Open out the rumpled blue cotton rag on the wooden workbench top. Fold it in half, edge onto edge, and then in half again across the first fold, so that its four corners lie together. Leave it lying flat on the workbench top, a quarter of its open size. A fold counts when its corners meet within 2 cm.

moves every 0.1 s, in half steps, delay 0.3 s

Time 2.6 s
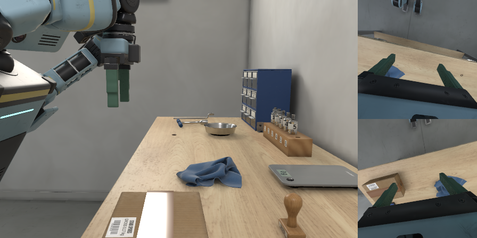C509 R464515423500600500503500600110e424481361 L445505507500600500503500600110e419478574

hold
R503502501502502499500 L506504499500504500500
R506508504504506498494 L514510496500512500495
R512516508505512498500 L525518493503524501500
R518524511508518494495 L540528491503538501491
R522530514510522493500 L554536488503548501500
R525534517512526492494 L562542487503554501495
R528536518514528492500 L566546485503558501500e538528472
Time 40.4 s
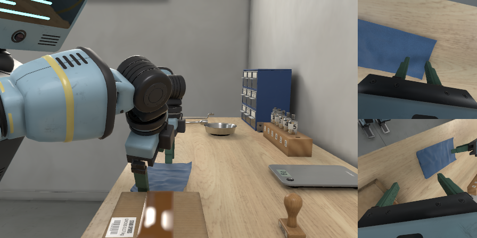C509 R483548409501582557522444580101e417513338 L489563484500600501510499599040e446510548

hold
hold
hold
hold
L500508500500500500490
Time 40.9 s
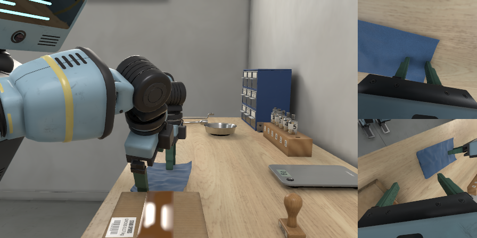C509 R483548409501582557522444580101e417513338 L490568484500600501513499599040e446511547

L498510501500500500490
L498510501501500502490
L496510502501500502490
L496510500500500500490
L494510501500500500490
L494510501501500502491
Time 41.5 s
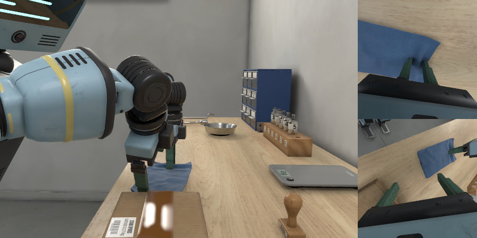C509 R483548409501582557522444580101e417513338 L490568484500600501513499599022e446511547

L496510502501500502494
L498510501501500502495
hold
hold
hold
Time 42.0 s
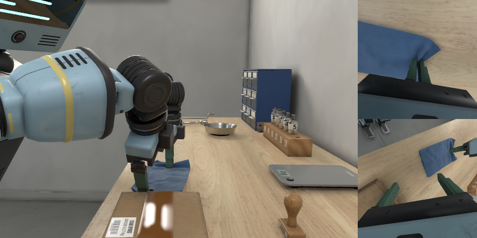C509 R483548409501582557522444580101e417513338 L489568484501600501513499599006e446511548

L498496501
L500480500499500503500
L502452499498500501500
L502428499498500501500
L502408499
L504402498e492452486
L503394497e492444477
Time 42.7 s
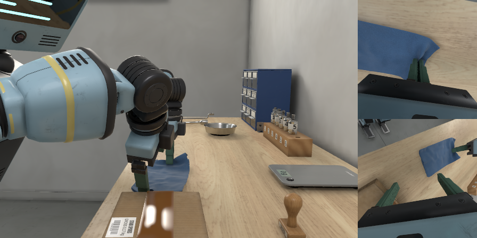C509 R483548409501582557522444580101e417513338 L489563484500600501513499599003e446509548

L500394496e489448476
L499392498e488450475
L499394498e488450468
L500406491e487452462
L498424481
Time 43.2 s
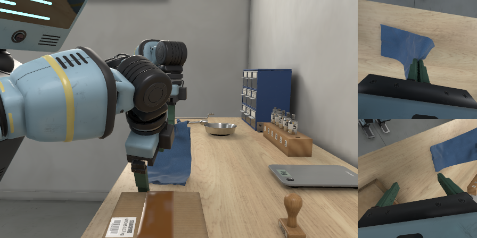C509 R483548409501582557522444580101e417513338 L490539484500600500513500599003e443496544

L497460469500500500500
L495496456
L495528445
L494548439
L492560435
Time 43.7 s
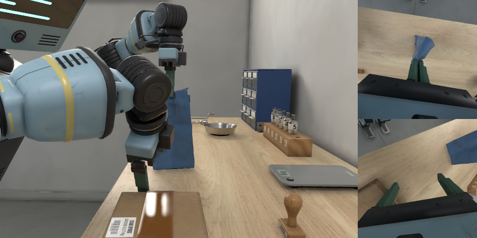C509 R483548409501582557522444580101e417513338 L489515480499600500513500599003e441486534

L492560435
L492560433e508522459
L493560433
L493560431
L493560437
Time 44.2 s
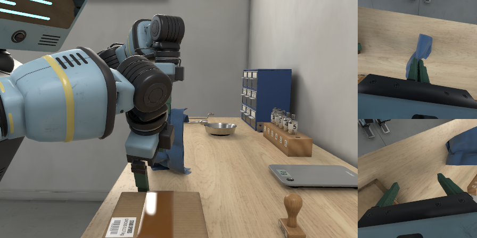C509 R483548409501582557522444580101e417513338 L487527464499600500513500599003e444492524

L495556456
L497552479
L501546511
R501500502 L505542535e507512545
L506538548
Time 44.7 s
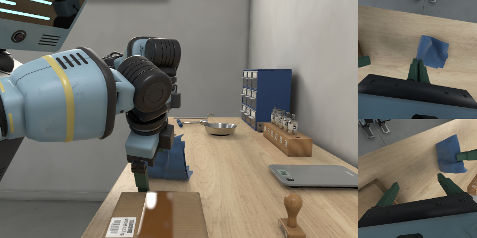C509 R483548409501582557522444580101e417513338 L485543447499600500513500599003e445499512

L504532547
L503524536
L504516523
L502506510
R499500498
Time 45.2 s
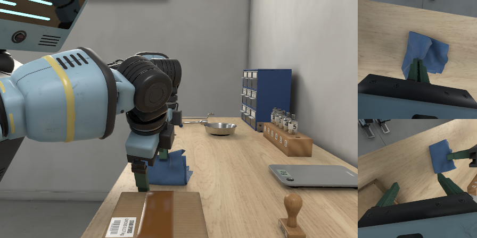C509 R483548409501582557522444580101e418513338 L486554455499600500513500599003e447503522

hold
hold
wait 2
R498494492496500500500 L498496492498500501500
R494486483492500502500 L497492484496500500500
R489476467487502501500 L496484471491500500500
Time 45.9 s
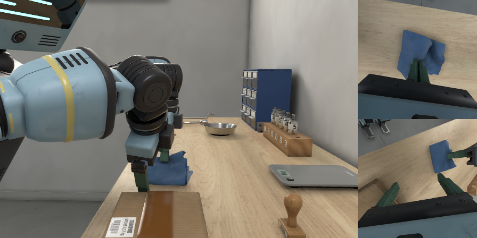C509 R483548409501582557522444580101e417513338 L487556458499600500513500599003e448505525

R484468455481504502500 L497480460487500501500
R480460446477504502500 L495478450485500500500
R479460439475502503500e481464493 L491482442483500501500
R479462435474502501500 L492492440478500501500
R479468435476502500500 L494504439477500502500
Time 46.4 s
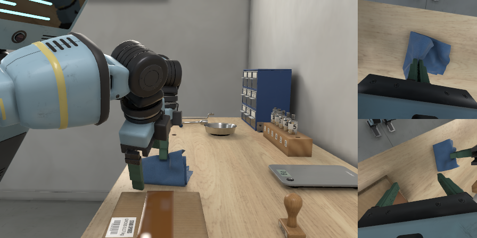C509 R481544404501586551524451584101e415510336 L486553454499600495513505599003e447504522

R477476436477500502500 L495514441475500503500e502520490
R479480439478500501500 L495518441475500503500
R481486449483500501500 L494520443478500501500
R484492461489500501500 L494518448481500502500
R489498470491500500500 L494518454486500502500
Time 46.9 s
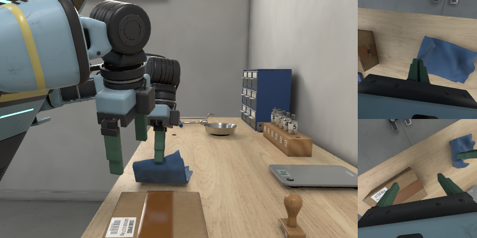C509 R474533385501596528526472593101e410503334 L484551437497597475512526596003e448507517

R490498478 L495516460489500501500
R494500487 L496510473493500499500
R496500491498500501500 L499506483496500500500
L498504492496500502500
L499502498498500501500
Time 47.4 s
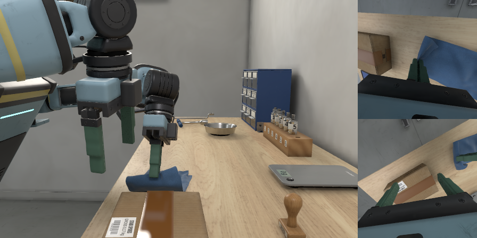C509 R470531375500598518526482595101e406503331 L482556423495592460512540591003e448514513

hold
hold
L499494503504502498500
L499486507508502498500
L500476515517504499500
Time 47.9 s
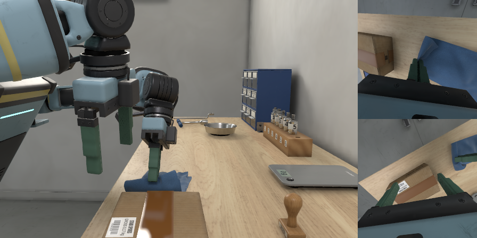C509 R470531374500598517526483595101e405503331 L482557421495591458512542590003e448515512

L499472522523506498500
L500468529529506496500
L503470536532504494500
L504478542531504495500e487460477
L506490548529502496500e491470489
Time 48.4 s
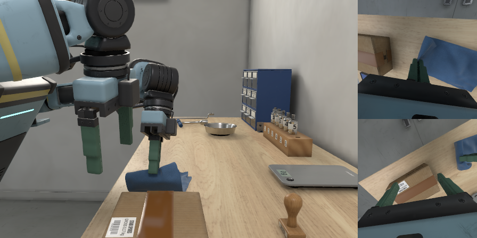C509 R470531374500598517526483595101e406503331 L482553424495595469515532594003e447510508

L509506553523500496500
L509520553516500497500
L511526552513500499500
L507528545
L503522531
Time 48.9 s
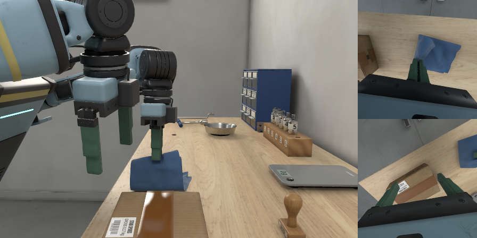C509 R470532374500598517526483595101e406503331 L483549436499600494519506598003e444503505

L503514521
L502508510
hold
hold
hold
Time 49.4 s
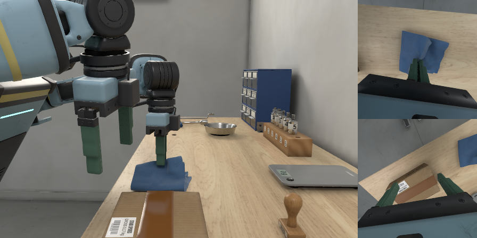C509 R470531374500598517526483595101e405503331 L485555446500600500519500598003e447505513

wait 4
L501504506
L503512516
L504520529
L506526537
L506530541502500499500
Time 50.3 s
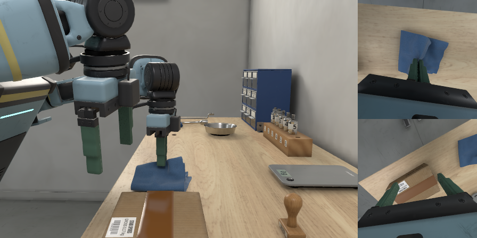C509 R470531374500598517526483595101e406503331 L485555447500600500519500598003e447505514

L506532537e502508534
L504530527
L504526518
L502522508
L502516504
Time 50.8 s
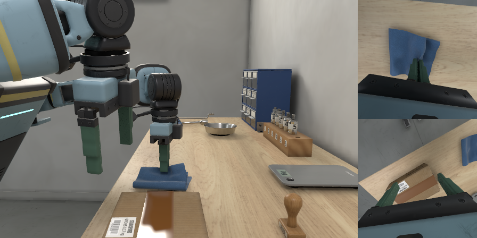C509 R470531374500598517526483595101e405503331 L487562455500600500519500598003e448508523

hold
hold
L501506502
hold
L501504502
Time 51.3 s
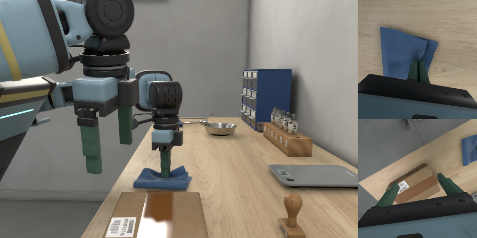C509 R470531374500598517526483595101e406503331 L487567458500600500519500598003e449510525

R500500500 L501498502
L501488502
L501474506500498500500
L502460510
L503458516
L504462523
L504472523501500502500
L503482516
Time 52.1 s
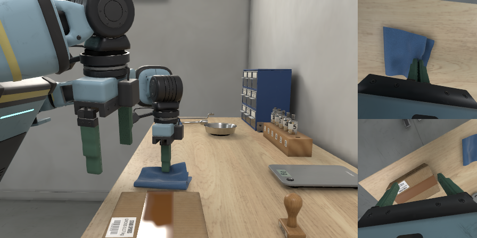C509 R470531374500598517526483595101e405503331 L488562460500600500518500598003e448508526

L502492508
Le497492503
L500500500
hold
hold
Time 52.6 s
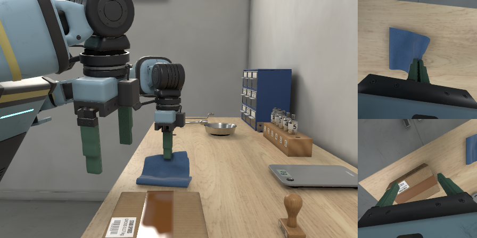C509 R470531374500598517526483595101e405503331 L488555464500600500518500598003e448505529

hold
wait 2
L500500491501500497500
L500502480504502494500
L499508470508502490500
L500516462511502486500
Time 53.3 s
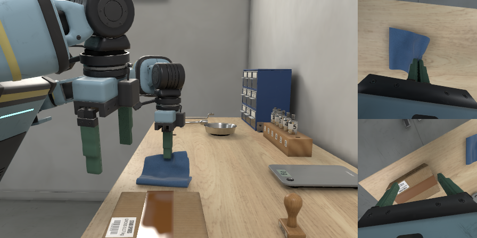C509 R470531374500598517526483595101e405503331 L488555464500600500518500598003e447504529

L499526463510502484500
L497530469509502485500
L495528469501500488500
L495520465495500494500
L493510461490500498500e498500486
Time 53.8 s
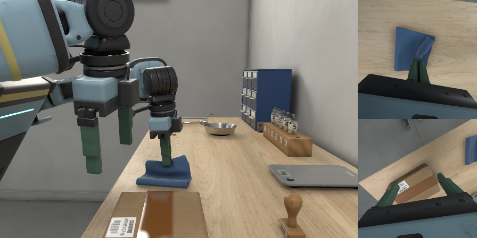C509 R470531374500598517526483595101e405503331 L488558456510599507519491598003e447504521

L492498458487500501500e497500488
L492484459485500505500e499500487
L491476462485500511500
L491458467487502515500
L489448476489502518500
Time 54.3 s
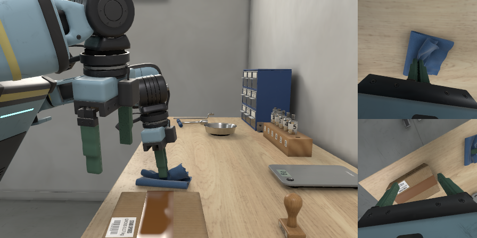C509 R470531374500598517526483595101e405503331 L486562447515599503518495598003e447505516

L490452493498500519500
L494468511506500517500
L499490531511500515500
L501506546513500514500
L504514542509500509500
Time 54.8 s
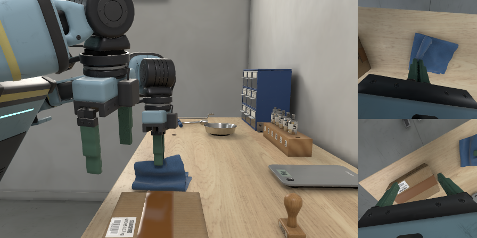C509 R470531374500598517526483595101e405503331 L484552440501600493519506598003e446504511

L504512529505500506500
L502508514
hold
L501500502
hold
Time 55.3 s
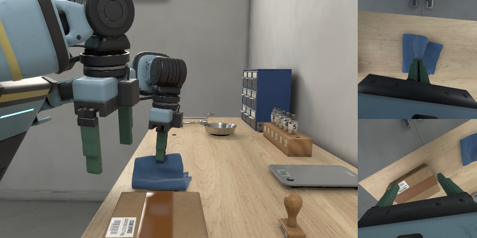C509 R470531374500598517526483595101e405503331 L484552449490599501519500598003e446505511

hold
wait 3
L501500506504500500500
L502500514512500501500
L505502524519500502500
L506504532524500504500
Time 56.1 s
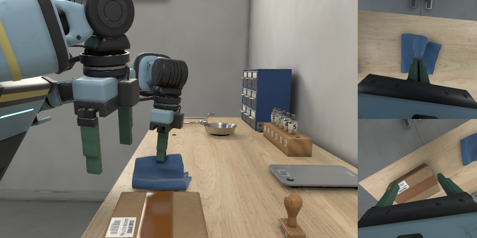C509 R470531374500598517526483595101e405503331 L484553449490599502518500598003e446506512

L506506537527498505500
L506508537525498506500
L504508529520498504500
L503506521512498503500
hold
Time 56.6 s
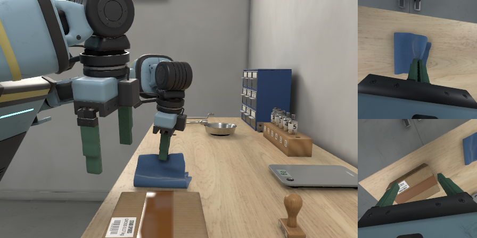C509 R470531374500598517526483595101e405503331 L486554456487597519518484597003e445506507

L502500504503500501500
hold
hold
hold
L500504504499502498500
